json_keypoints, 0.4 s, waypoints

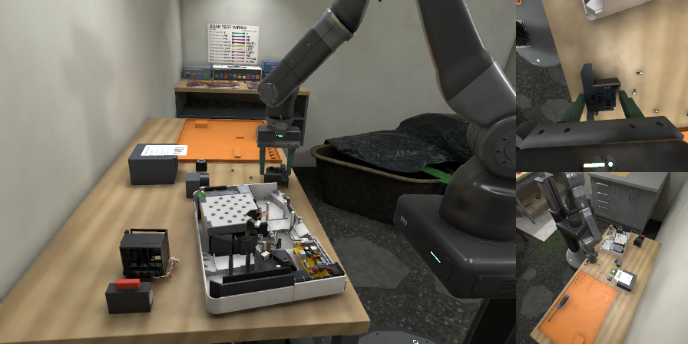R 457 -261 33, 0 0 -100, 100 0 0, 63. Camera 566 523 379, -7 -91 -41, -100 6 5
{"arm": {"points": [456.9, -260.7, 152.6, 415.5, -260.8, 32.6, 498.4, -260.5, 32.7]}}

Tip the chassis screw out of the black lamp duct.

{"arm": {"points": [456.7, -260.8, 152.6, 412.4, -260.8, 32.6, 501.4, -260.5, 32.7]}}
